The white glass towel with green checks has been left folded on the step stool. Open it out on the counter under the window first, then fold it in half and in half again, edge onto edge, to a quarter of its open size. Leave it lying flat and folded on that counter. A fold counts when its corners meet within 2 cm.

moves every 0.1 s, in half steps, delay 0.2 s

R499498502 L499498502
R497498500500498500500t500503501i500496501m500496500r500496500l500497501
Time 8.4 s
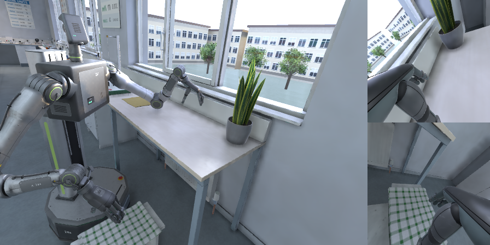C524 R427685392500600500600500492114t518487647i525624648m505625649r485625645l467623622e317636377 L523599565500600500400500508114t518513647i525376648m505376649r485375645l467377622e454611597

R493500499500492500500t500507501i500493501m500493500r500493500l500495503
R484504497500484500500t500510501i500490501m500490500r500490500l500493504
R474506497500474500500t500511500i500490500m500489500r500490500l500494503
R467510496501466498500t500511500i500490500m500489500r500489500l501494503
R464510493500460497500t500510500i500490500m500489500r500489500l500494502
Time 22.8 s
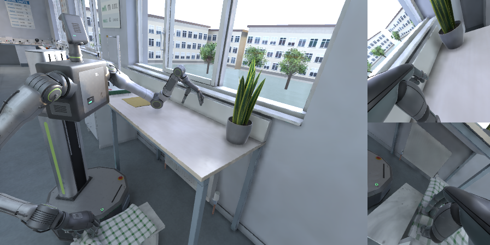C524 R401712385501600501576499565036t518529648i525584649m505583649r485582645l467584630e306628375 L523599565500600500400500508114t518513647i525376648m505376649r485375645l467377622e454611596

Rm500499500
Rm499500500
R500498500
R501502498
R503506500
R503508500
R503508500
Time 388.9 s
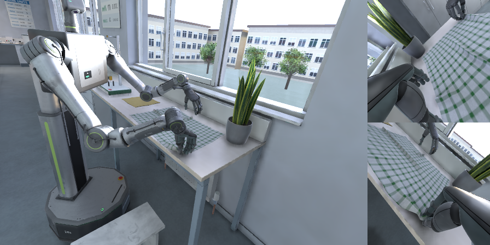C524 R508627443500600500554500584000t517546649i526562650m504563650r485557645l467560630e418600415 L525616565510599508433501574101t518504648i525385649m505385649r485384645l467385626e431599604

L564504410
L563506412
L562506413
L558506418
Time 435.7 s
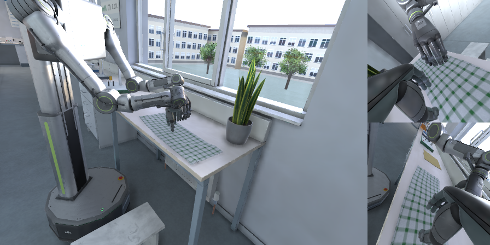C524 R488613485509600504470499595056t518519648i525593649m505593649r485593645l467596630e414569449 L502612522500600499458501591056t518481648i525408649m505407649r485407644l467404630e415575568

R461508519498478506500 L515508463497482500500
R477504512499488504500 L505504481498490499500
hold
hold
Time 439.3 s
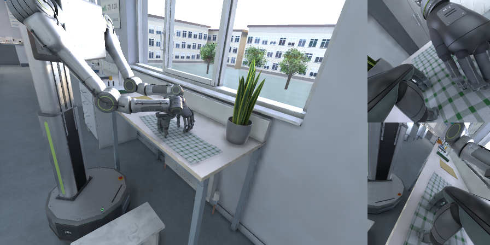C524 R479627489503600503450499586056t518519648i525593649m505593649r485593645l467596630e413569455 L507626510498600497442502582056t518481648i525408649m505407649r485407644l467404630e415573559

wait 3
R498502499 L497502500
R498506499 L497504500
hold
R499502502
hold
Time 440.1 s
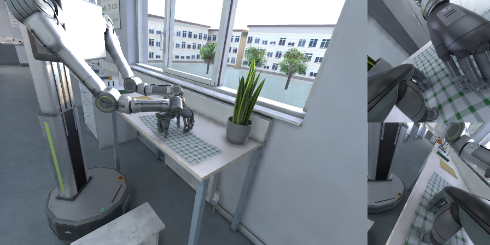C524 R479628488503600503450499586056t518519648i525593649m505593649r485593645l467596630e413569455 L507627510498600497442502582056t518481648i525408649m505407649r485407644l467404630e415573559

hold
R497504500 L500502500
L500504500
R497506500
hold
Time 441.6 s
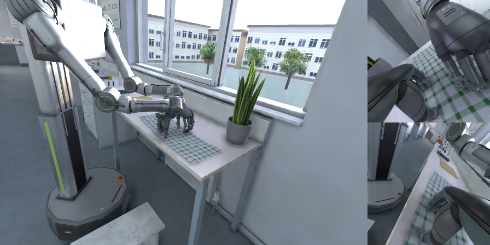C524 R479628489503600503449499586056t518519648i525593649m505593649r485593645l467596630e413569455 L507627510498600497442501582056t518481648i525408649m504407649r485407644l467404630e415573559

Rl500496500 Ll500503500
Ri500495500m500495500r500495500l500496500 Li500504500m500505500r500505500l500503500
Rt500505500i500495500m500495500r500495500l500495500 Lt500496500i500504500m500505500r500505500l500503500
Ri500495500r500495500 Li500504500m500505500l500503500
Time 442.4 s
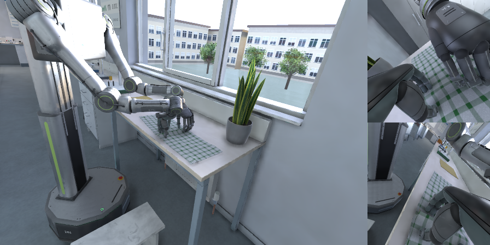C524 R479628489503600503449499586043t518523648i525586649m505582649r485582645l467586630e413569455 L507628510498600497442501582040t518475648i525417649m505417649r485417644l467411630e415573559

Rt500506500i500494500m500495500r500495500l501494500 Lt500495500i500504500m500505500r500504500l500504500
Rt500507499i500494499r500495500l500494500 Lt500495500i500504500m500505500r500504500l500505500
Rt501507499i500494499m500495500r500495500l500495500 Lt500495500i500504500m500505500r500504500l500505500
Rt501507500i500494500m500495500r500495500l500495500 Lt500495500i500504500m500505500r500504500l500505500
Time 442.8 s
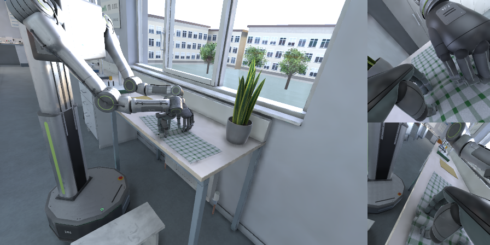C524 R479628489503600503449499586033t517527649i525581650m505576649r485576645l468579630e413569455 L507627510498600497442501582032t518472648i525422649m505423649r485422644l467416630e415573559

Rr500495500l500494500 Lt500494500i500504500m500505500r500504500l500506500
Rt500505500i500496500m500495500r500495500l500494500 Lt500494500i500504500m500505500r500504500l500506500
Rt500506500i500494500m500495500r500495500l500494500 Lt500494500i500505500m500505500r500504500l500506500
Rt500507500i500494500m500495500r500495500l500494500 Lt500494500i500505500m500505500r500504500l500506500
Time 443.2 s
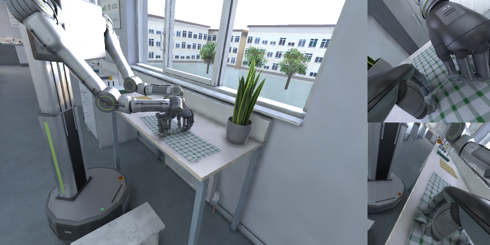C524 R479628489503600503449499586022t518533648i525576650m505571649r485570645l467572630e413569455 L507627510498600497442501582021t518467648i525427649m505429649r485427644l467423630e415573559

Rt501507500i500494500m500495500r500495500l500494500 Lt500494500i500505500m500505500r500504500l500506500
Rt501507499i500493499m500495500r500495500l500494500 Lt500493500i500505500m500506500r500504500l500506500
Rt501508499i500493499m500495500r500495500l500494500 Lt500493499i500505500m500506499r500505500l500506500
Rt500506499i500498499m500495499r500495500 Lt501492499i500506500m500506499r500505500l500506500
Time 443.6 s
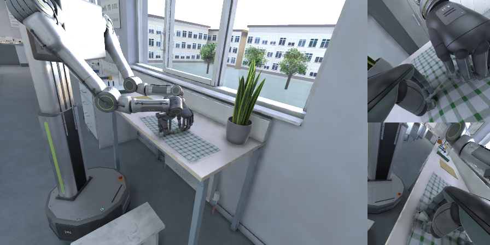C524 R479627489503600503449499586011t517538649i525571650m505565649r485564645l467565630e413569455 L507627510498600497442502582011t517462649i525433649m505434650r485432645l467430630e415573559

Rt500503499m500494499r500496500 Lt501492499i500506499m500506499r500505500l500506500
Rt501511497i500495498m500497498r500498500l501500500 Lt501497500i500507499m500506500r500505500l501505499
Rt503525491i499486496m500493496 Lt501489497i499507498m500504498r500506500
Rt505539483i499480492m501490494 Lt503472490i498515495m501508496
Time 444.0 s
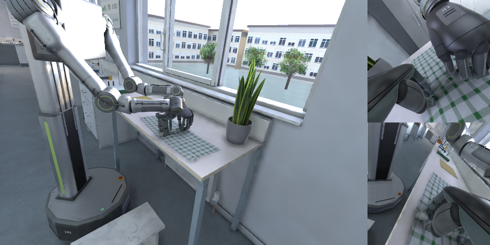C524 R479628489503600503449499586007t517540648i525568649m505562650r485558645l467560630e413569455 L507627510499600497442502582004t518459649i525436650m504438650r485437645l467438630e415573559

Rt506540480i499480491m501488493 Lt505458481i497522490m501512493
Rm501489494 Lt505455478i498525489m501513493
Rm501488494
Rt503539481i493483492m501487494 Lt504457478
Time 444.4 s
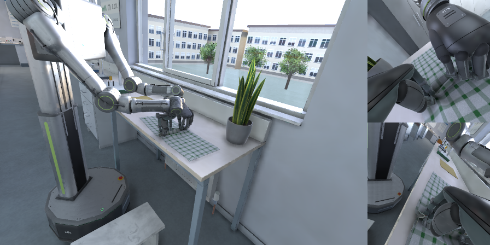C524 R479628489503600503449499586000t520545647i529563648m505562649r485558645l468560630e413569455 L507627509499600496442502582000t519456649i527439650m504439650r485442645l468440629e415573559

Rl500499500 Lt505456478i497525488m503513493
Ri493482492
Ri496480491m502486493
Rt505539480
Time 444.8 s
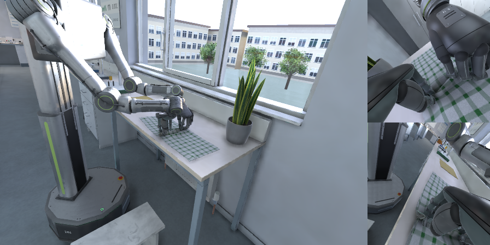C524 R479628489503600503449499586000t518546647i527564648m504562650r485558645l468560630e413569455 L507627509498600496442502582000t518455649i525438650m502440649r485443645l468440629e415573559

hold
Rt504540480
hold
R497500497 L499502504
R498492496 L499494502
R499480494 L500480500
R502466494r500499499 L501468498
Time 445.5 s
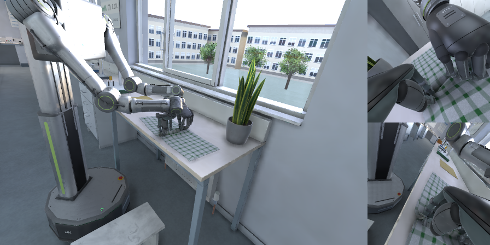C524 R479628489503600503450499586000t519546648i529563649m505562650r485558645l468559630e413569455 L507627509498600496442502582000t519455649i526438650m502440649r485443645l468440629e415573559

R502456494 L500456497
R502454494 L500454497m504513494
R502456494 L501454496
R502456494 L501456496
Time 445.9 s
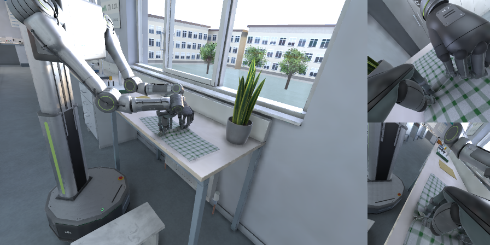C524 R480623488503600503450499586000t519546648i529563649m505563650r485558645l468559630e414569454 L507623509498600497442502582000t519455649i526438650m502440649r485443645l468440629e415573558

R502460494 L501460496m503513493
R501468496 L500468497
R500478497 L500478497
hold
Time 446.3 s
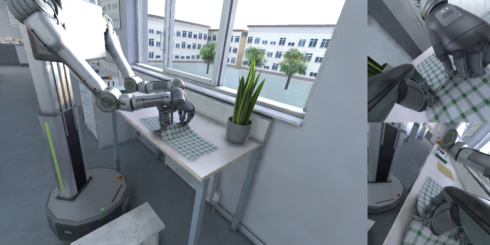C524 R480616487503600503450499586000t519546648i529563649m505563650r485558645l468559630e415568453 L508615508498600497442502582000t519455649i526438650m504440650r485443645l468440629e416572558

hold
L499498502
hold
hold
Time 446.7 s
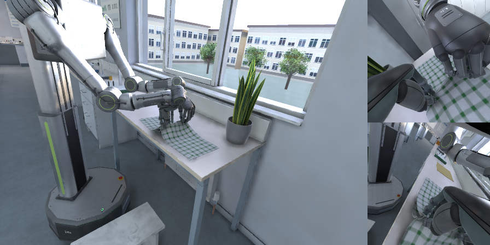C524 R481613486503600503450499586000t519546648i529563649m505563650r485558644l468559630e415568453 L508613508498600497442502582000t520455649i526438650m506440650r485443645l468440629e417572557

hold
hold
L496498502
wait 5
R500490497500500497500 L501490498
R502480491502502494500 L504480493
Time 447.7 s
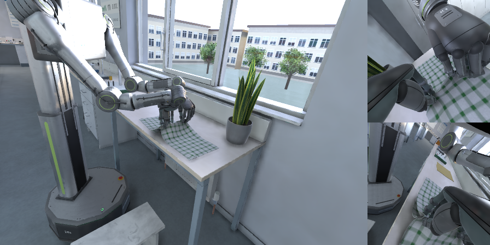C524 R481613486503600503450499586000t519546648i529563649m505563650r485558644l468559630e415568453 L508613508498600497442502582000t520455649i526438650m506440650r485443645l468440629e417572558

R506462484505502491500 L510462485500500503500
R511450475509504486500 L512448479
R514438470508506484500 L516438474501502506500
R515434466510506482500 L519432471
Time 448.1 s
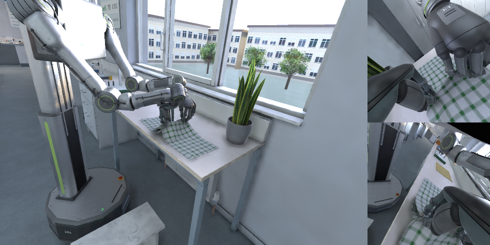C524 R482609485507600505450499587000t519546648i529563649m505563650r485558645l468559630e415568452 L509609507497600497442501582000t520455649i526438650m506440650r485443645l468440629e418571557

R515430466510506482500 L522430471499502504500
R515430466511506481500 L520428473499502504500
R515430466510506482500 L520428473
R517430467508506481500 L522430471500500503500
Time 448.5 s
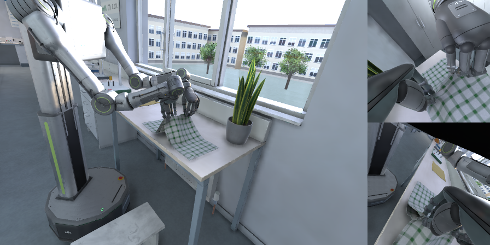C524 R486597479518598511453499588000t519546648i529563649m505563650r485559645l468559630e414569445 L513597501495600496443500582000t520455649i526438650m506440650r485443645l468440629e426565554

R521432463507506482500 L524432468499500502500
R525434458503504484500 L529434465496500499500
R530438452499502486500 L535436459493502496500
R535438449495500488500r501497499 L538440454491500495500
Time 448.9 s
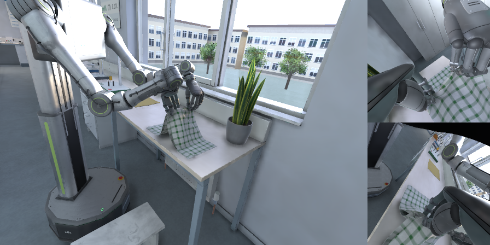C524 R490585473529595515456499590000t519546648i529563649m505563650r484560645l468559630e415568436 L517585496493600496443499582000t520455649i526438650m506440650r485443645l468440629e433558551

R539440447492500488500 L541442451491500492500
R541440445491500489500 L541442451491500492500
R539440444491502489500 L541442451489500491500
R538440445491502489500 L541440451489500491500
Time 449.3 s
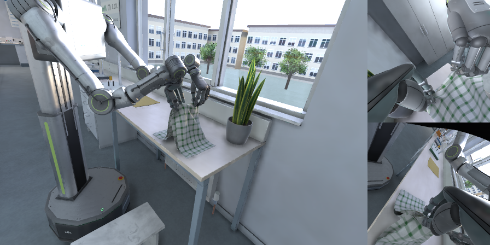C524 R497575464536593512457505590000t519546648i529563649m505563650r485561646l468559630e421562428 L524575487495599491444505583000t520455649i526438650m506440650r485443645l468440629e440549548

R538440445491500489500 L539442450489500491500
R538442445491500489500 L541442451488500490500
R539444444489500488500 L541446451486498488500
R539450447487502487500 L543452452483498489500
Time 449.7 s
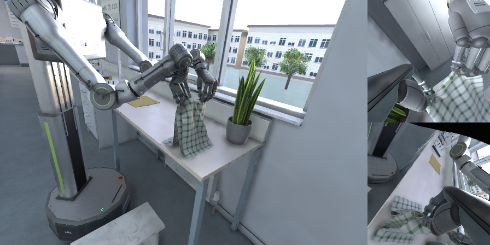C524 R505565454541591507457513590000t519546648i529563649m505563650r485561646l468559630e427554420 L532564477500599485445512582000t520455649i526438650m506440650r485443645l468440629e447540544

R539458450482502487500 L541462454482498487500
R539466450477502486500 L542470457479498485500
R539472450476502485500 L542476457476498482500
R541476451474502484500 L542478457474498484500
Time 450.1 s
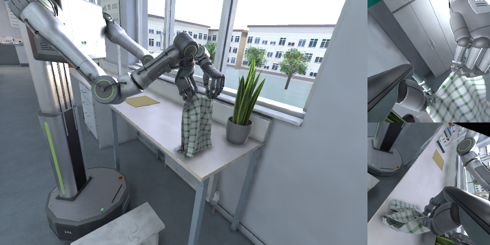C524 R513557444547588499459523588000t519546648i529563648m505563650r485560646l468559630e432546415 L540556467506597476445523580000t520455649i526438650m506440650r485443645l468440629e451530541

R537480453475502487500 L539482457474498484500
R534480456475502487500 L536484460476496485500
R527484465481502489500 L527488471480496486500
R518488476486502491500 L518490481485496490500
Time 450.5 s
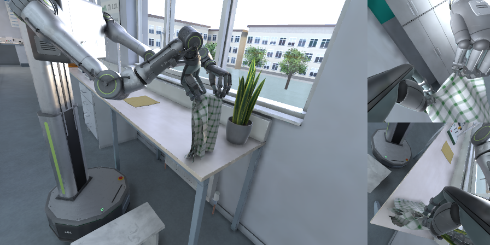C524 R521553435554583486462538584000t519545648i529563648m505563650r485560646l468559630e436541414 L548553457514592462448539576000t520455649i526438650m506440650r485443645l468440629e454523539

R507490488
L500496503
R499496502
hold
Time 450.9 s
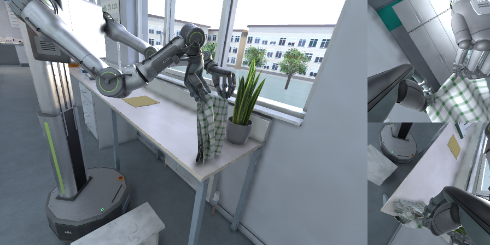C524 R524552430557580480465546581000t519545648i529563648m505563650r485560646l468559630e437538414 L552551452519587455449548571000t520455649i526438650m506440650r485443645l468440629e456518537

R497498503498500499500
hold
hold
hold
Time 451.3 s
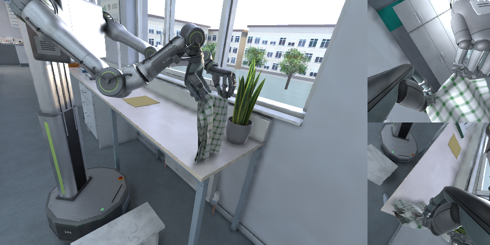C524 R525551430557579479465547581000t519545648i529563648m505563650r485560646l468559630e437538414 L552551452519587455449548571000t520455649i526438650m506440650r485443645l468440629e456518537

hold
hold
hold
hold
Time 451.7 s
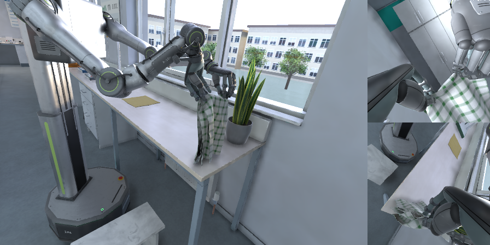C524 R525551430558579479465547581000t519545648i529563648m505563650r485560646l468559630e437538414 L552551452519587455449548571000t520455649i526438650m506440650r485443645l468440629e456518537

hold
hold
hold
hold
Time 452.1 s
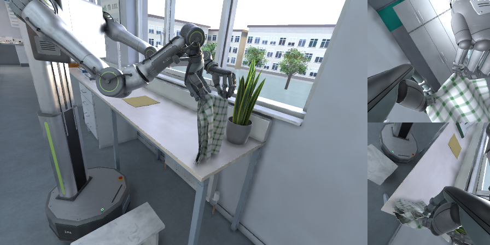C524 R525551430558579479465547581000t519545648i529563648m505563650r485560646l468559630e437538414 L552551452519587455449548571000t520455649i526438650m506440650r485443645l468440629e456518537

hold
hold
hold
hold
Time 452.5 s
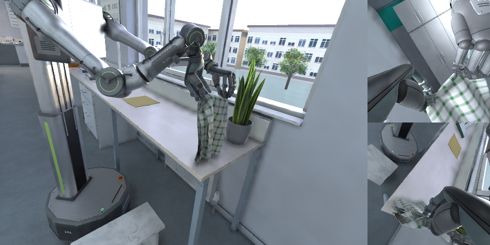C524 R525551430558579479465547581000t519545648i529563648m505563650r485560646l468559630e437538414 L552551452519587455449548571000t520455649i526438650m506440650r485443645l468440629e456518537

hold
hold
hold
hold
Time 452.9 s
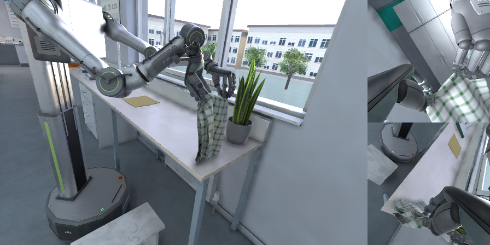C524 R525551430558579479465547581000t519545648i529563648m505563650r485560646l468559630e437538414 L552551452519587455449548571000t520455649i526438650m506440650r485443645l468440629e456518537

hold
hold
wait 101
R498488499497502497500 L495488506498498496500
R500478497495504496500 L497478503498498493500
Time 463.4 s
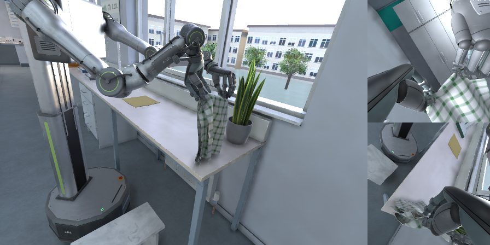C524 R525551430558579479465547581000t519545648i529563648m505563650r485560646l468559630e437538414 L552551452519587455449548571000t520455649i526438650m506440650r485443645l468440629e456518537

R502464494494504495500 L499466502495496491500
R504458493494504492500 L501460498495494488500
R504460493494504492500 L500462497493494489500
R502466494492504494500 L498468499495496491500
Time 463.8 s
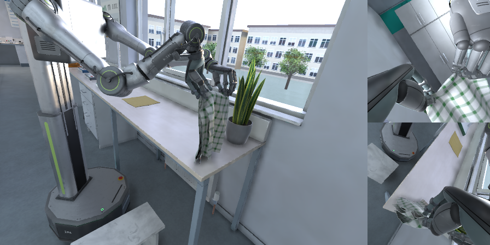C524 R525548430559577476467549580000t519545648i529563648m505563650r485560646l468559630e438537414 L553547452523586454449551569000t520455649i526438650m506440650r485443645l468440629e455519537

R500476497495504496500 L499480502
R497488500497502497500 L496490505498498496500
hold
R496498502
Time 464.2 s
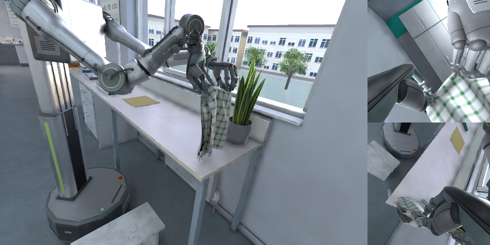C524 R526543428561575473471553579000t519545648i529563648m505563650r485560646l468559630e440535414 L554542450528583452451555567000t520455649i526438650m506440650r485443645l468440629e454521537

hold
hold
L496500507
hold
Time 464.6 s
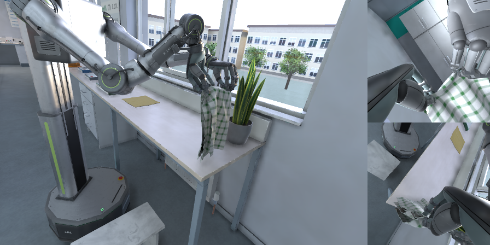C524 R526542428561574472471553579000t519545648i529563648m505563650r485560646l468559630e440535414 L554542450529583452450556567000t520455649i526438650m506440650r485443645l468440629e454522537

hold
hold
hold
hold
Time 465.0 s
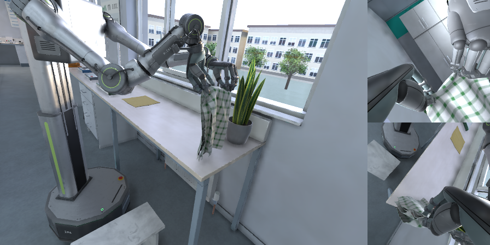C524 R526542428561574472471553579000t519545648i529563648m505563650r485560646l468559630e440535414 L554542450529583452450556567000t520455649i526438650m506440650r485443645l468440629e454522537

hold
hold
hold
hold
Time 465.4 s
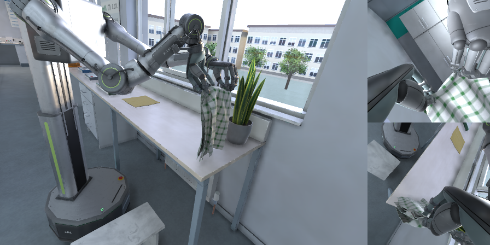C524 R526542428561574472471553579000t519545648i529563648m505563650r485560646l468559630e440535414 L554542450529583452450556567000t520455649i526438650m506440650r485443645l468440629e454522537

hold
hold
hold
hold
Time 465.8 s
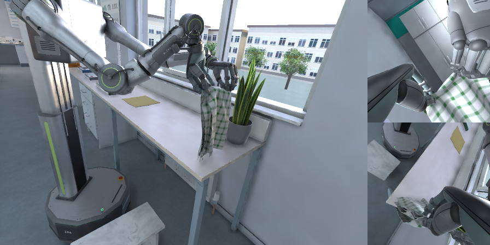C524 R526542428561574472471553579000t519545648i529563648m505563650r485560646l468559630e440535414 L554542450529583452450556567000t520455649i526438650m506440650r485443645l468440629e454522537

hold
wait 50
R496506502 L496508507
R496518502 L496520507
R496534502 L495534506
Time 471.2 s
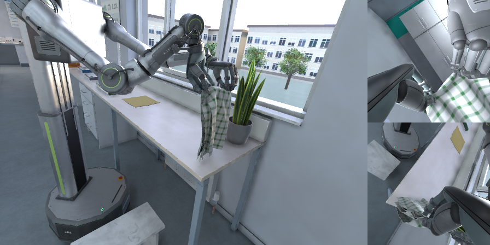C524 R526542428561574472471553579000t519545648i529563648m505563650r485560646l468559630e440535414 L554542450529583452450556567000t520455649i526438650m506440650r485443645l468440629e454522537

R495542503 L492544509502500501500
R487538513503500500500 L486542520503500503500
R478530523507498501500 L478532529506500502500
R468518536512498502500 L467520540510500506500
